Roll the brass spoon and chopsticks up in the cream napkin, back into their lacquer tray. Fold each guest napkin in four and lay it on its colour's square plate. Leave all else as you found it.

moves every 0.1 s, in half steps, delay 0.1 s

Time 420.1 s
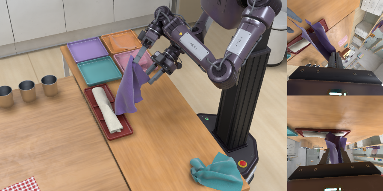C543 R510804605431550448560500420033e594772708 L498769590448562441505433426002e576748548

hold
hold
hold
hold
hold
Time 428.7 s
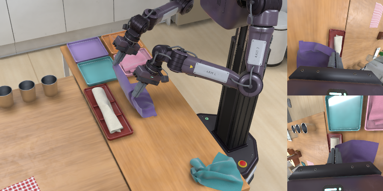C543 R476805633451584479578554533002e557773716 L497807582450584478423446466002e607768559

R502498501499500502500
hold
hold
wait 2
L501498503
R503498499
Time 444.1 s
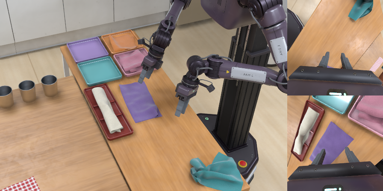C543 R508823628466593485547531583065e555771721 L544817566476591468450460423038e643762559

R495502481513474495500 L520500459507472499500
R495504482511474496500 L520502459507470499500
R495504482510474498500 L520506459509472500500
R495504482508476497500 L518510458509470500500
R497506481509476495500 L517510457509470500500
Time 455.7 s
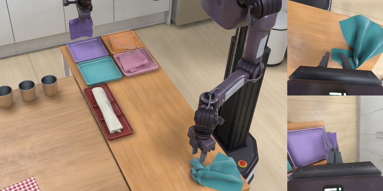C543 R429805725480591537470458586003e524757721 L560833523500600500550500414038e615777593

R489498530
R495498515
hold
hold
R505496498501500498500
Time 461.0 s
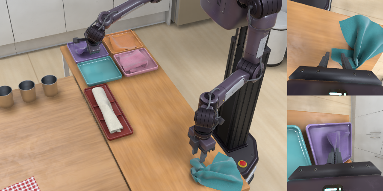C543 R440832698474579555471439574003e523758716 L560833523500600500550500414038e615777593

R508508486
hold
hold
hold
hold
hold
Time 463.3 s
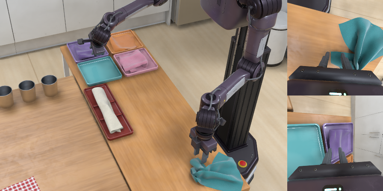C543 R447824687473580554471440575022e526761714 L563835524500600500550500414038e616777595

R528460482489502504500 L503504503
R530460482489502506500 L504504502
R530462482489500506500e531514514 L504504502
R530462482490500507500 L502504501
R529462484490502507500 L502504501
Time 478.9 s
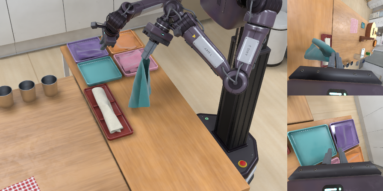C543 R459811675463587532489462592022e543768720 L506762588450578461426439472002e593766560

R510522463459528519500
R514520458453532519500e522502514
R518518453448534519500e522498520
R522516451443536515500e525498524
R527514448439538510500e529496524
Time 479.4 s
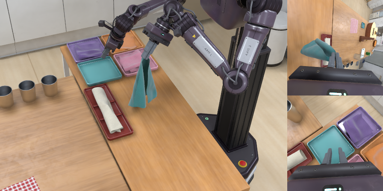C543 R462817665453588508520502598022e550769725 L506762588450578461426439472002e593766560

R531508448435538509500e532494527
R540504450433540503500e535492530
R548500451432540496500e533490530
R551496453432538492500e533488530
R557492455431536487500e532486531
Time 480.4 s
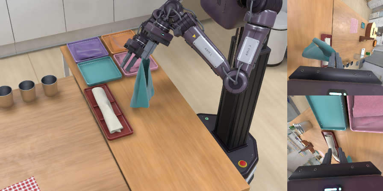C543 R488817640446564445575566502022e568762743 L506762588450578461426439472002e593766560

R563470475444518469500e517478525
R560468478449516467500e516480522
R556468483455514469500e514482519
R549470487460510472500e512482518
R544474489466508474500e509484515
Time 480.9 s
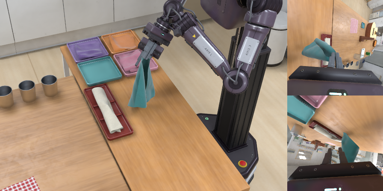C543 R505808633451546426587530461022e573756749 L506762588450578461426439472002e593766560

R536476492470506478500e506488511
R529480493477504483500e505490509
R521484496484504486500e504494506
R514490497491502492500
R507496499
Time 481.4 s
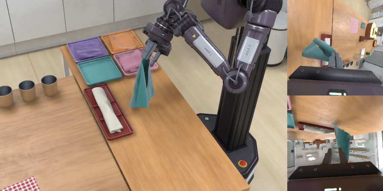C543 R513802631454535418588502452022e575752753 L506762588450578461426439472002e593766560

hold
hold
L504498502495506498500
L504494502488512497500
L504492502484518497500
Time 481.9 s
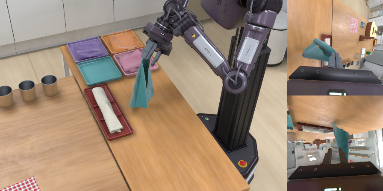C543 R514802631455535418588500452022e575752753 L506762588450577461424439476002e593766560

L504492502480522496500
L505492502478524495500
L505492502477524497500
L505492502477524497500
L505492502478524495500
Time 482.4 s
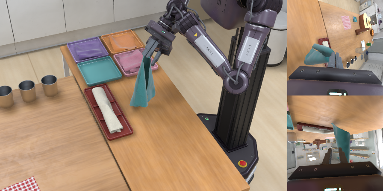C543 R514802631455535418588500452022e575752753 L507760589444571457420440505002e593764556

L505492502478524495500
L505492502478524495500
L505492502478526495500
L505492502478526495500
L505494502477524497500
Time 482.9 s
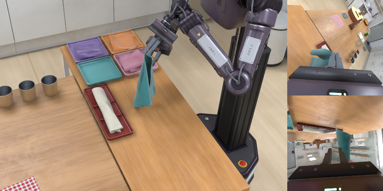C543 R514802631455535418588500452022e575752753 L508758590437565457422448536002e594762553

L504494502477522497500
L504492502475520493500
L505494502474518491500
L505494502473516492500
L506494501473516492500
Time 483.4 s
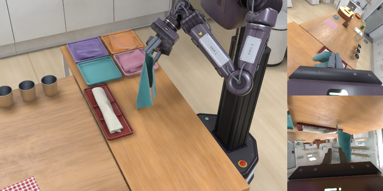C543 R514802631455535418588500452022e575752753 L508756590432558455429465561002e594759549

L506494501473518492500
L506494501473518492500
L506494501474516491500
L506494501474516491500
L506494501475518493500
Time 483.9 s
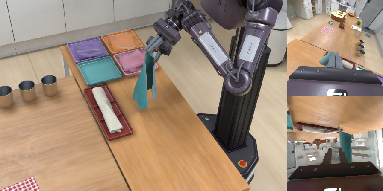C543 R514802631455535418588500452022e575752753 L509755591429552452439489578002e591756547

L506494501473518492500
L506496501473516492500
L505496502473516492500
L505494502473518492500
L506494501475516493500
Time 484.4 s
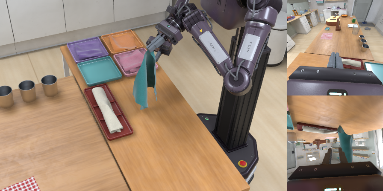C543 R514802631455535418588500452022e575752753 L510754591425544452453514587002e590753544

L506496501481512494500
L504496502486508496500
L502496501493504497500
L502498501
L504500502500500500500
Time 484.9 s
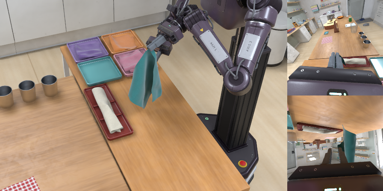C543 R514802631455535418588500452022e575752753 L511753591422541452461529588002e590752543

hold
L503498499
hold
hold
hold
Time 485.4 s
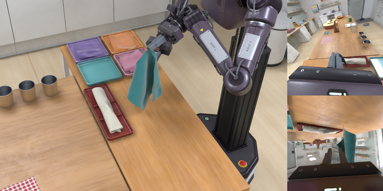C543 R514802631455535418588500452022e575752753 L511753591422541452461529588002e590752543

hold
hold
hold
hold
hold
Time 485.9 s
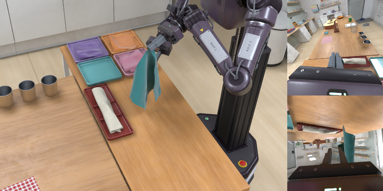C543 R514802631455535418588500452022e575752753 L511753591422541452461529588002e590752543

hold
hold
hold
hold
hold
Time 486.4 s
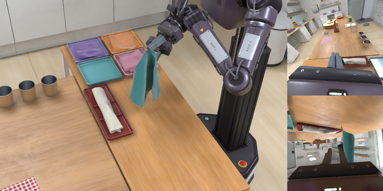C543 R514802631455535418588500452022e575752753 L511753591422541452461529588002e590752543

hold
hold
hold
hold
hold
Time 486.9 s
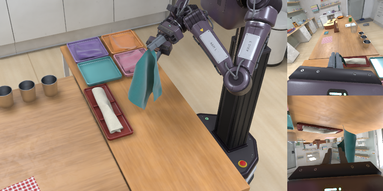C543 R514802631455535418588500452022e575752753 L511753591422541452461529588002e590752543

hold
hold
hold
hold
hold
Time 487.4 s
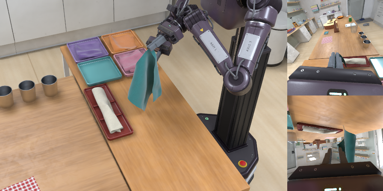C543 R514802631455535418588500452022e575752753 L511753591422541452461529588002e590752543

hold
hold
hold
hold
hold
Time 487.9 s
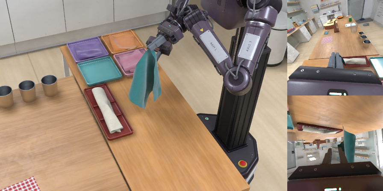C543 R514802631455535418588500452022e575752753 L511753591422541452461529588002e590752543

hold
hold
hold
hold
hold
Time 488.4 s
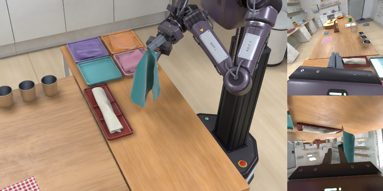C543 R514802631455535418588500452022e575752753 L511753591422541452461529588002e590752543

hold
hold
hold
hold
hold
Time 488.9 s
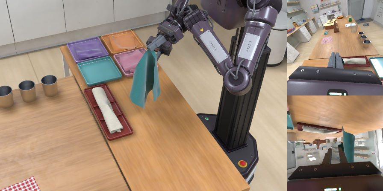C543 R514802631455535418588500452022e575752753 L511753591422541452461529588002e590752543

hold
hold
hold
hold
hold
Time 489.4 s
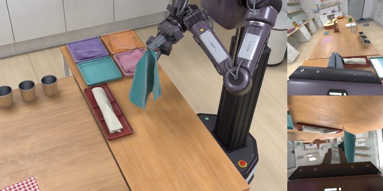C543 R514802631455535418588500452022e575752753 L511753591422541452461529588002e590752543

hold
hold
hold
hold
hold
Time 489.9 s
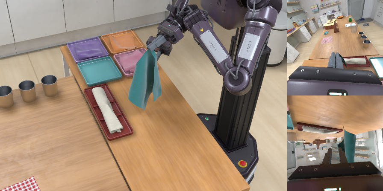C543 R514802631455535418588500452022e575752753 L511753591422541452461529588002e590752543

hold
R501498498500500500505
R496498489497496501500
R489496480495492502500
R479494469492486503500
R474494460490482502505
R473494458489482504500
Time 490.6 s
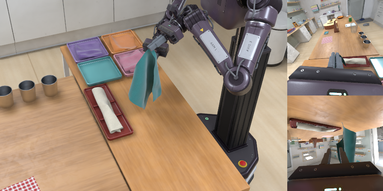C543 R511802627460531414590499457027e571755750 L511753591422541452461529588002e590752543

R475494456489482504503
R475494456489482504500
R475494458489482504500
R477494457489482504500
R478494455492482503504
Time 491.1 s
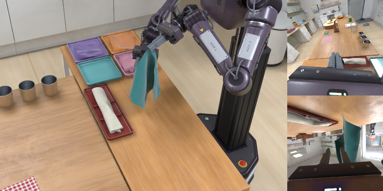C543 R503800613476519405597499475032e559762741 L511753591422541452461529588002e590752543

R479496454492486503500
R481498453495490502500
R489502451497494501500
R492502453
R496502463
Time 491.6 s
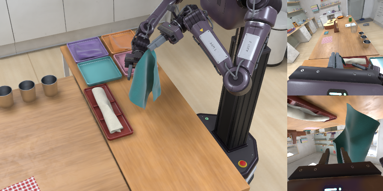C543 R497800600485514402599500485036e549767729 L511753591422541452461529588002e590752543

R500502476
R501500487
hold
hold
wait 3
R502500496
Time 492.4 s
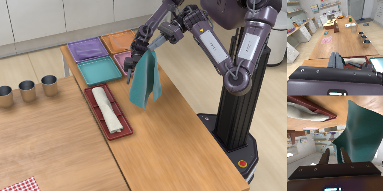C543 R497801595485514402599500485036e548769724 L511753591422541452461528588002e590752543

R501500492
R499502487
R500502485
R501502483
R500502485
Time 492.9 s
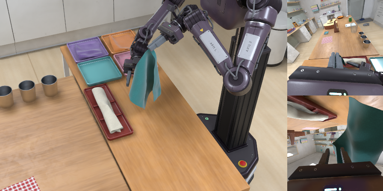C543 R496801592485514402599500485036e547770722 L511753591422541452461529588002e590752543

R501502487
R502500490
hold
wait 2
R502500501500500500464
hold
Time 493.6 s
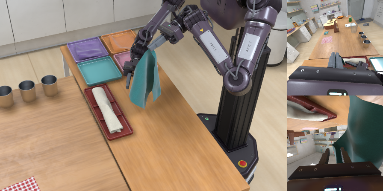C543 R496802589485514402599500485036e547770719 L511753591422541452461528588002e590752543

R502498501
hold
hold
hold
hold
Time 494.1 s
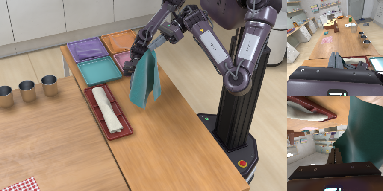C543 R496802589485514402599500485002e547770719 L511753591422541452461528588002e590752543

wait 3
R500498504505506504500
R500498511508512506500 L503500499503500499500
R500498515511518509500 L503502499503500497500
R497500516515522511500 L502504501503500497500
R496500518517524512500 L502504501503500497500
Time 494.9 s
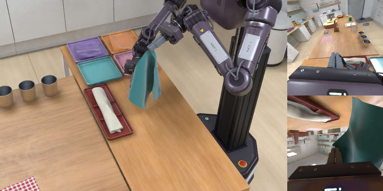C543 R496802591477518404597505477002e550771721 L511753591423542453461528588002e591752543

R496498518516526514500 L502504501503500497500
R496498518518526514500 L502504501503500497500
R494498519519524512500 L504504500504500495500
R494496519517524512500 L503504499504500495500
R496496520516524514500 L502504501503500497500e506500501
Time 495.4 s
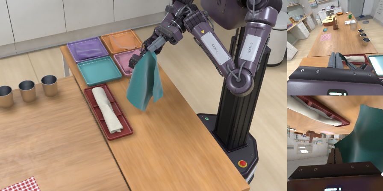C543 R494802596453529417588522458002e559772723 L511755591424547454462526589002e593754544

R495496522516526514500 L502504501503498497500e506500501
R496496524517524512500 L503504499505498498500e508506501
R496494529519516511500 L503506499506500496500e513512506
R496490533523508508500 L504506500507500494500e516514509
R494486539526500505500 L504506502508498492500
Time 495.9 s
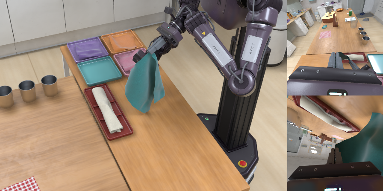C543 R492801603434535433575539447002e566773720 L511756590426552456462523590002e595756545

R494484543529492504500 L504510502508498492500
R493482545531490505500 L503510499510498491500
R494480543529490504500 L503508497510500491500
R493476541530490502500 L505510498510500493500
R497474538530488502500 L505510498510498493500
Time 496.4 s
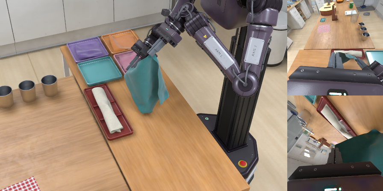C543 R491797614436550441576554463002e561770729 L512759590432561460463518591002e601762551

R500472535530488502500 L503510497510498491500
R500472535531490503500 L503510499510498491500
R502470531531490503500 L503510499510498491500
R505466528530490502500 L503510497510498491500
R506466527530490502500 L505512498510498491500
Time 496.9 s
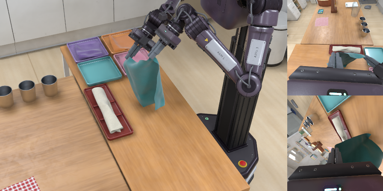C543 R490789624440564452577563489002e555765734 L512762589437570466462512592002e606768559

R507464525529490504500 L505512498510498491500
R509462524529490504500 L503512497510498491500
R509462524530490502500 L503512497511498490500
R513462521530490502500 L505514498513498490500
R514460517530490502500 L505514498513498490500
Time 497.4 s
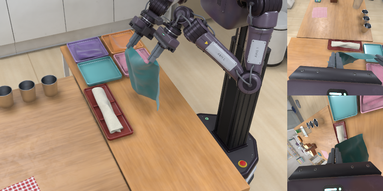C543 R491780631443574465575565514002e556769729 L513766589445579472462505592002e609774572

R510466513523492501500 L505510498510498491500
R508478508517494501500 L503508497507498494500
R505490504 L503504499503500497500
R504496502
hold
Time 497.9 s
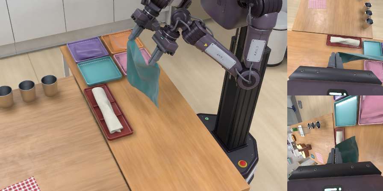C543 R493772634443579476573561531002e555772721 L513769588451584479461500592002e610776581

hold
hold
hold
hold
hold
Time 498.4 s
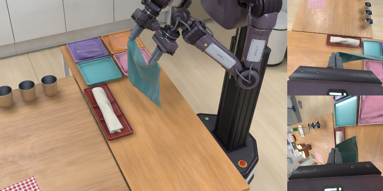C543 R493772634443579476573561531002e555772721 L513769588451584479461500592002e610776581

hold
hold
hold
hold
R499502497501500498500 L497504497501500498500
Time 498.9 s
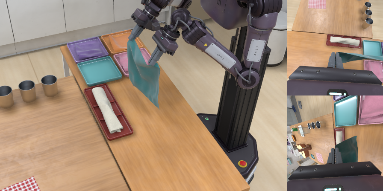C543 R493772634443579476573561531002e555772721 L513769588451584479461500592002e610776581

R495508496502500495500 L490508493502500496500
R491512496505500493500 L482512492502500495500
R492518494506500492500 L478518490503500493500
R499524497504498491500 L485524494506498492500
R507528503505498489500 L496530498506498492500
